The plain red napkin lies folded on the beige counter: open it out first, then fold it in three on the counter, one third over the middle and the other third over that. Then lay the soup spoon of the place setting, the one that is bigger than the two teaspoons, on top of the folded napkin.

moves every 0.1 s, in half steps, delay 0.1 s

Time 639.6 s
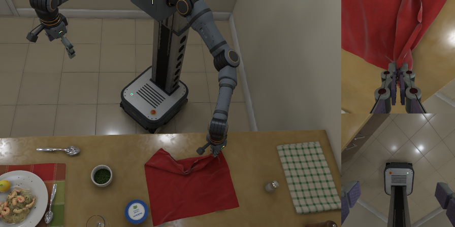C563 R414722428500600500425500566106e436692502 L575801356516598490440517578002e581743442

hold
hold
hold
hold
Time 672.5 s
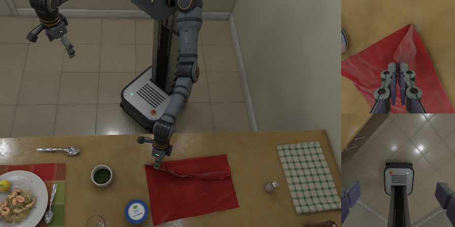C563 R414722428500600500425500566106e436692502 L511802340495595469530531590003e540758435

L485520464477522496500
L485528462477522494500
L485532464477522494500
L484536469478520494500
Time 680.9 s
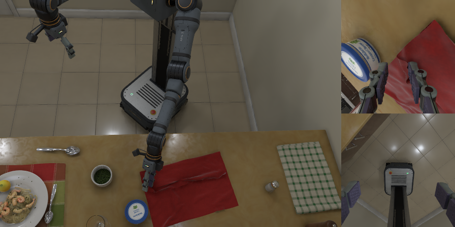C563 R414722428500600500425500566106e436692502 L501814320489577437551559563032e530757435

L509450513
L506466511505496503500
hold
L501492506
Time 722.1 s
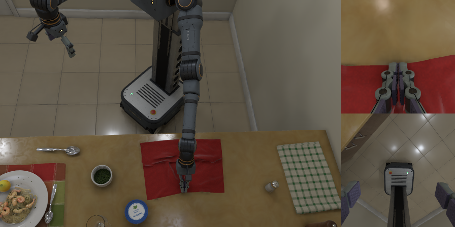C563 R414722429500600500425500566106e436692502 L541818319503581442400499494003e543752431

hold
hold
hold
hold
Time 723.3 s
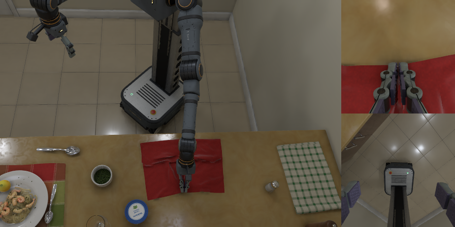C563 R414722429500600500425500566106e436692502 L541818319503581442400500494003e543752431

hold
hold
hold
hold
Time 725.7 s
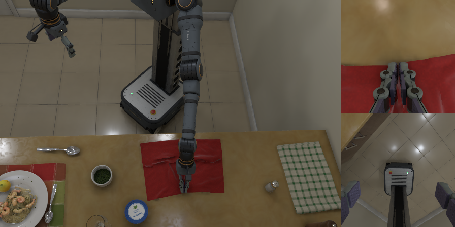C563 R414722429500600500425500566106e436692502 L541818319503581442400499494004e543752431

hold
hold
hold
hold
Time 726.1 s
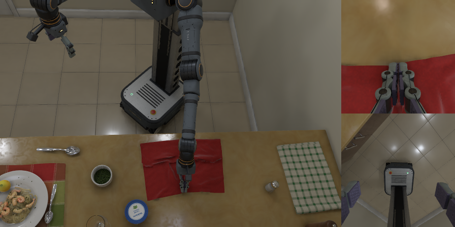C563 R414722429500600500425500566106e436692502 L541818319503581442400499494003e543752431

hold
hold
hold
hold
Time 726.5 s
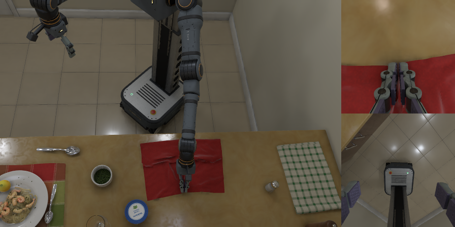C563 R414722429500600500425500566106e436692502 L541818319503581442400499494003e543752431

hold
hold
hold
hold
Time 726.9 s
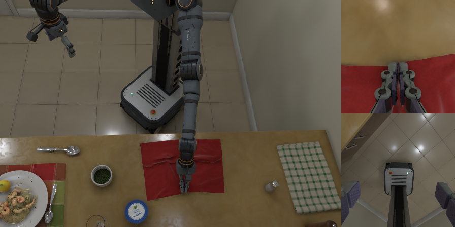C563 R414722429500600500425500566106e436692502 L541818319503581442400499494002e543752431

hold
hold
hold
hold
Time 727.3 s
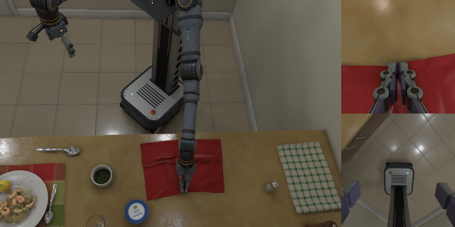C563 R414722429500600500425500566106e436692502 L541818319503581442400499494003e543752431

hold
hold
hold
hold
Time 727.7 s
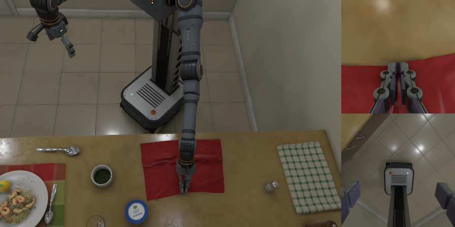C563 R414722429500600500425500566106e436692502 L541818319503581442400499494003e543752431

hold
hold
hold
hold
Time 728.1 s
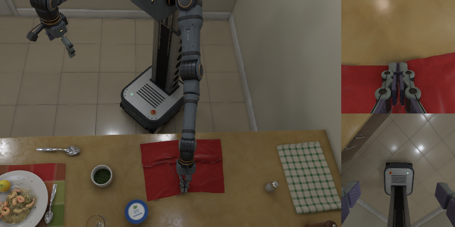C563 R414722429500600500425500566106e436692502 L542818319503581442400500494003e543752431

hold
hold
hold
hold
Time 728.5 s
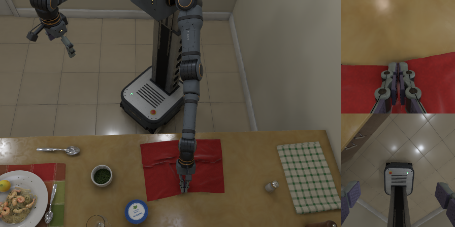C563 R414722429500600500425500566106e436692502 L542818319503581442400500494003e543752431

hold
hold
L502506510
L500498512
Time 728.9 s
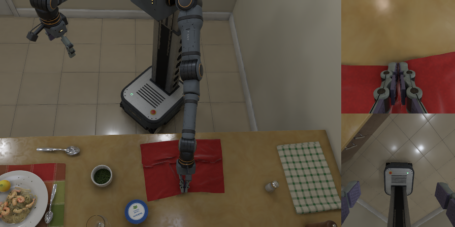C563 R414722429500600500425500566106e436692502 L542818319503581442400500494003e543752431

L499486516
L500472520
L499458527
L498444531
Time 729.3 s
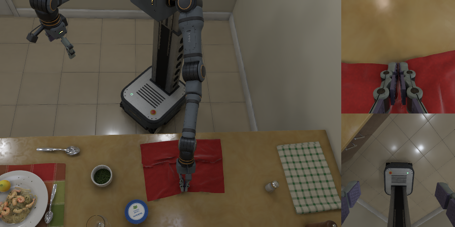C563 R414722428500600501425500566106e436693502 L542817320504582443400500494003e546755433

L495442540498498498500
L496444544498496498500
L497450549497494496500
L498454551497494496500
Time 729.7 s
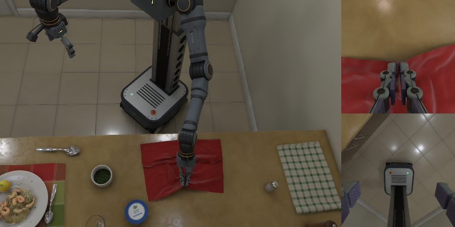C563 R414722428500600500425500566106e436692502 L541809326505581442400501492003e555759438

L496458554495494495500
L495462556495494495500
L493464560495492495500
L494466562495490495500
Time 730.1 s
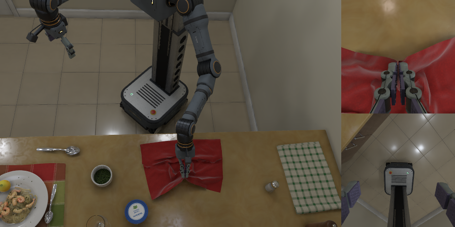C563 R414722428500600501425500566106e436692502 L541803333509580440401503489002e565760443

L494470564495488495500
L494476564495488495500
L496480566493488495500
L496486566493488495500
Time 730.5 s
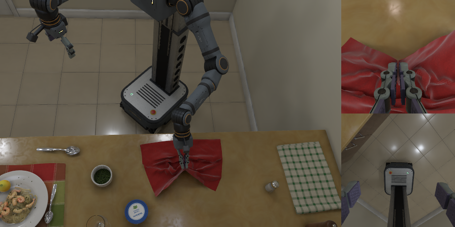C563 R414722428500600500425500566106e436692502 L539799342515577438402505483003e573759446

L496492566493490497500
L496498566493490497500
L496508564493490497500
L496516564493490497500
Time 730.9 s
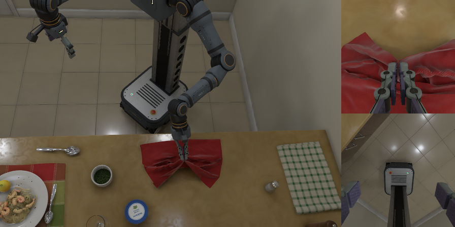C563 R414722428500600500425500566106e436692502 L539798351519574436403506478002e581756449

L496522564493490497500
L496524564493490497500
L496526562494490499500
L495530560494490499500
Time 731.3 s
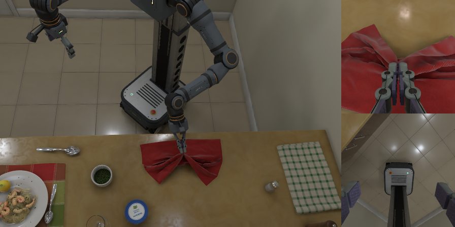C563 R414722428500600500425500566106e436692502 L538801360524572434404507473003e584755453

L497532556492492500500
L498536555492492500500
L498538553492494500500
L498540551492494502500
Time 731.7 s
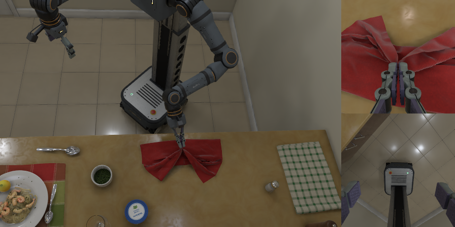C563 R414722428500600500425500566106e436692502 L538807368527569433405506468002e585759457

L499536547492496500500
L498532541492498500500
L499524535492500500500
L499518527
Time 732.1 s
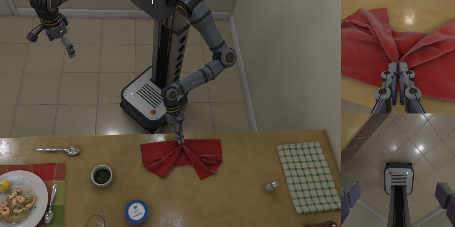C563 R414722428500600500425500566106e436692502 L537812375528566430406504466002e585764463

L499508518
hold
L501500506
hold
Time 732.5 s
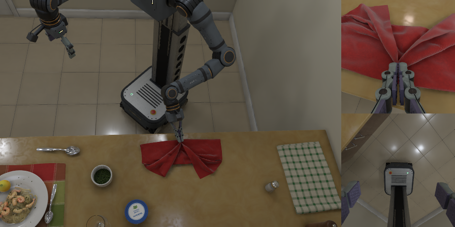C563 R414722428500600500425500566106e436692502 L537814378528565429406504466002e586766467

hold
hold
hold
hold
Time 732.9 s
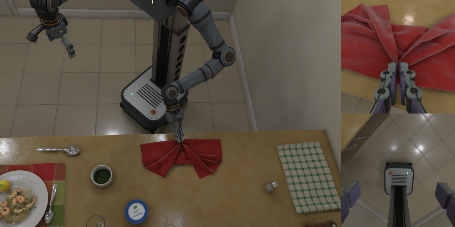C563 R414722428500600500425500566106e436692502 L537815378528565429406504466003e586766467

hold
hold
hold
hold
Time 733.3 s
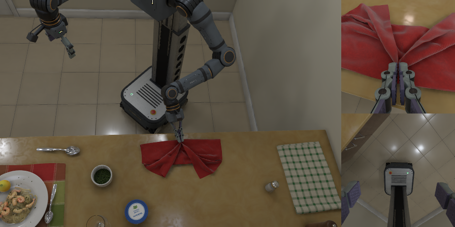C563 R414722428500600500425500566106e436692502 L537815378528565429406504466002e586766467

hold
hold
hold
hold
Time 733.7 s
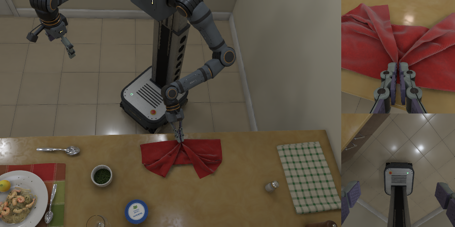C563 R414722428500600500425500566106e436692502 L537815378528565429406504466003e586766467

hold
hold
hold
hold
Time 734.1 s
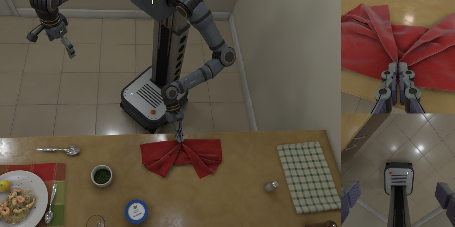C563 R414722428500600500425500566106e436692502 L537815378528565429406504466002e586766467

hold
hold
hold
hold
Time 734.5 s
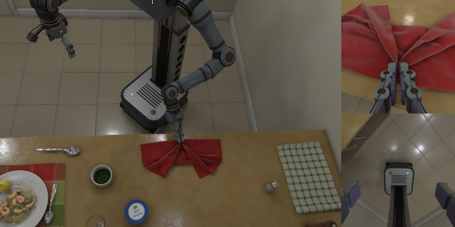C563 R414722428500600500425500566106e436692502 L537815378528565429406504466003e586766467

hold
hold
hold
hold
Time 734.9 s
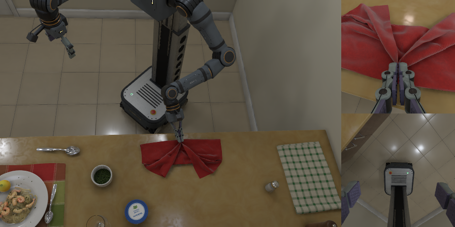C563 R414722428500600500425500566106e436692502 L537815378528565429406504466002e586766467

hold
hold
hold
hold
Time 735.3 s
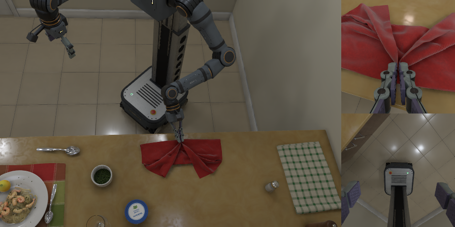C563 R414722428500600500425500566106e436692502 L537815378528565429406504466002e586766467

hold
hold
hold
hold
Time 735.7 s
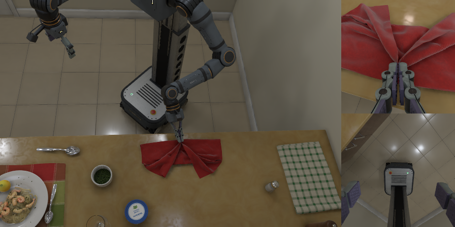C563 R414722428500600500425500566106e436692502 L537815378528565429406504466002e586766467

hold
hold
hold
hold
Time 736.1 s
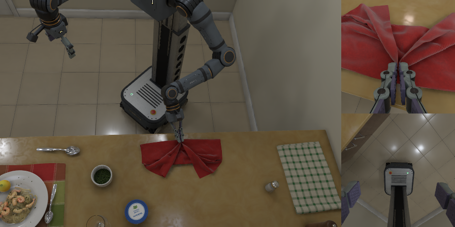C563 R414722428500600500425500566106e436692502 L537815378528565429406504466002e586766467

hold
hold
hold
hold
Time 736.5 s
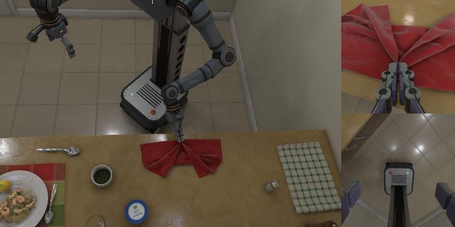C563 R414722428500600500425500566106e436692502 L537815378528565429406504466002e586766467

hold
hold
hold
hold
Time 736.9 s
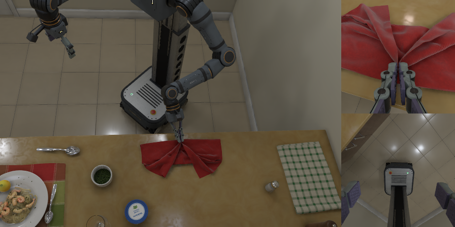C563 R414722428500600500425500566106e436692502 L537815378528565429406504466002e586766467

hold
hold
hold
hold
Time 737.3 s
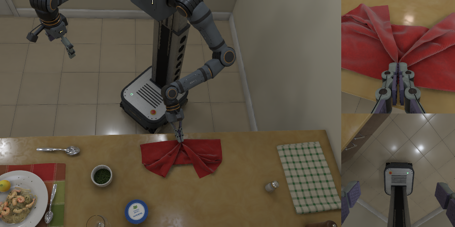C563 R414722428500600500425500566106e436692502 L537815378528565429406504466002e586766467

hold
hold
hold
hold
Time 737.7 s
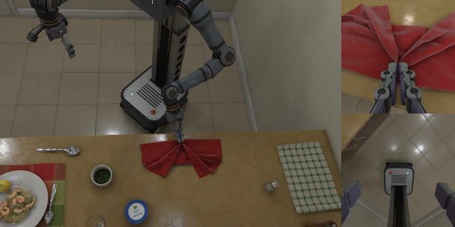C563 R414722428500600500425500566106e436692502 L537815378528565429406504466002e586766467

hold
hold
hold
hold
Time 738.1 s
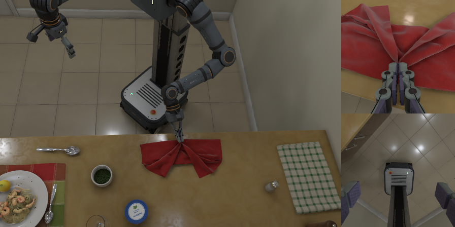C563 R414722428500600500425500566106e436692502 L537815378528565429406504466002e586766467

hold
hold
hold
hold
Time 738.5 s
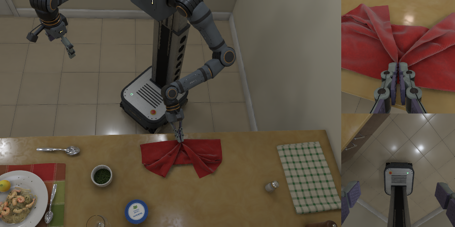C563 R414722428500600500425500566106e436692502 L537815378528565429406504466002e586766467

hold
hold
hold
hold
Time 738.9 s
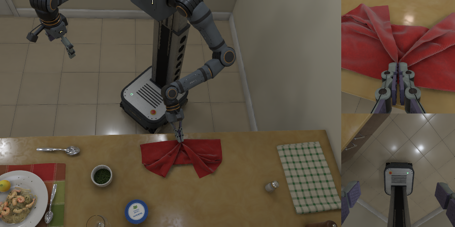C563 R414722428500600500425500566106e436692502 L537815378528565429406504466002e586766467

hold
hold
hold
hold
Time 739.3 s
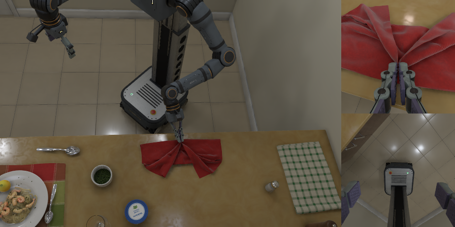C563 R414722428500600500425500566106e436692502 L537815378528565429406504466002e586766467

hold
hold
hold
hold
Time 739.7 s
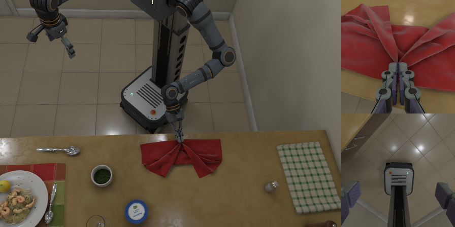C563 R414722428500600500425500566106e436692502 L537815378528565429406504466002e586766467

hold
hold
hold
hold
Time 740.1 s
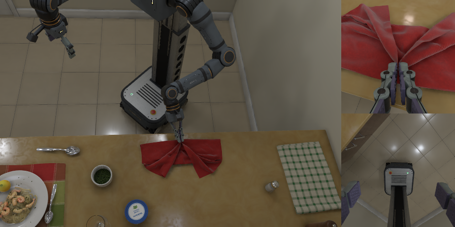C563 R414722428500600500425500566106e436692502 L537815378528565429406504466002e586766467

hold
hold
hold
hold
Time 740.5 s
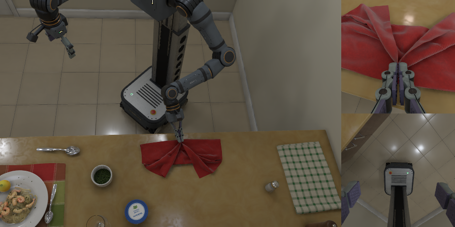C563 R414722428500600500425500566106e436692502 L537815378528565429406504466002e586766467

hold
hold
hold
hold
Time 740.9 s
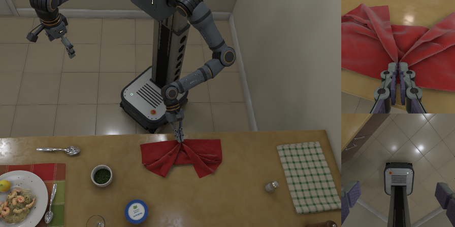C563 R414722428500600500425500566106e436692502 L537815378528565429406504466002e586766467

hold
hold
hold
hold
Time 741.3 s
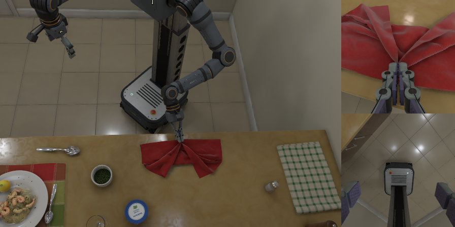C563 R414722428500600500425500566106e436692502 L537815378528565429406504466002e586766467

hold
hold
hold
hold
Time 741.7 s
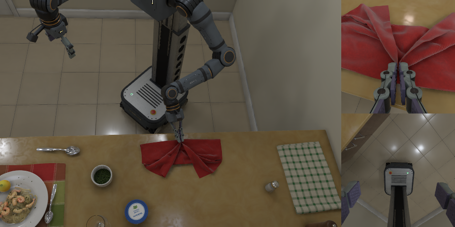C563 R414722428500600500425500566106e436692502 L537815378528565429406504466002e586766467

hold
hold
hold
hold
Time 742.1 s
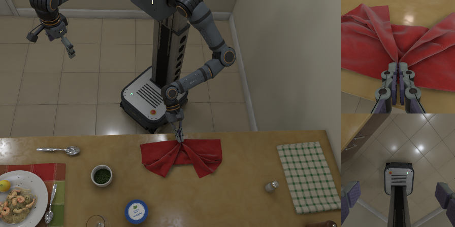C563 R414722428500600500425500566106e436692502 L537815378528565429406504466003e586766467

hold
hold
hold
hold
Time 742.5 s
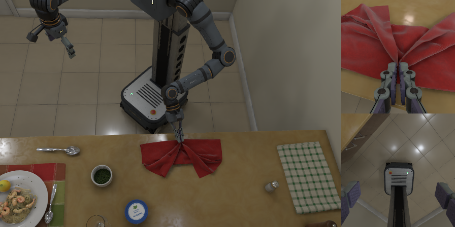C563 R414722428500600500425500566106e436692502 L537815378528565429406504466003e586766467

hold
hold
hold
hold
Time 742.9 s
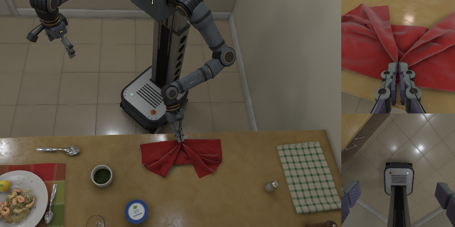C563 R414722428500600500425500566106e436692502 L537815378528565429406504466002e586766467

hold
hold
hold
hold
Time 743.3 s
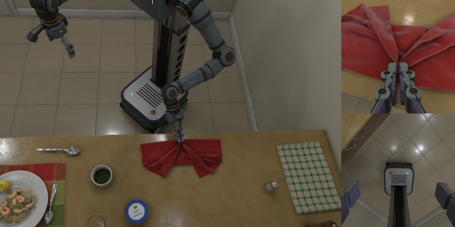C563 R414722428500600500425500566106e436692502 L537815378528565429406504466002e586766467

hold
hold
hold
hold
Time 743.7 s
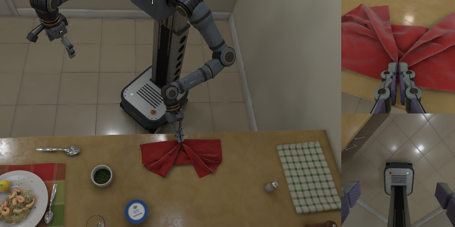C563 R414722428500600500425500566106e436692502 L537815378528565429406504466002e586766467

hold
hold
hold
hold
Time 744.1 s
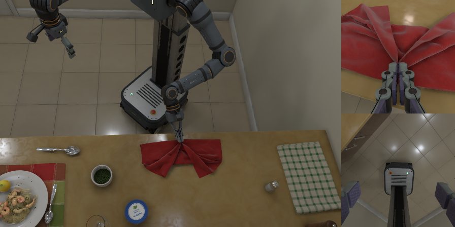C563 R414722428500600500425500566106e436692502 L537815378528565429406504466002e586766467

hold
hold
hold
hold
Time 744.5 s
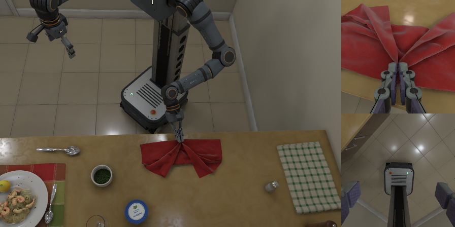C563 R414722428500600500425500566106e436692502 L537815378528565429406504466002e586766467

hold
hold
hold
hold
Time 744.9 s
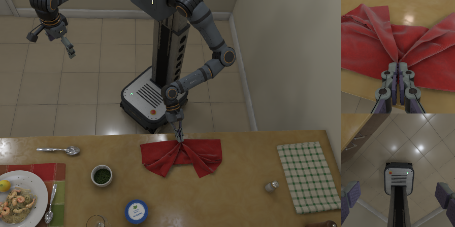C563 R414722428500600500425500566106e436692502 L537815378528565429406504466002e586766467

hold
hold
hold
hold
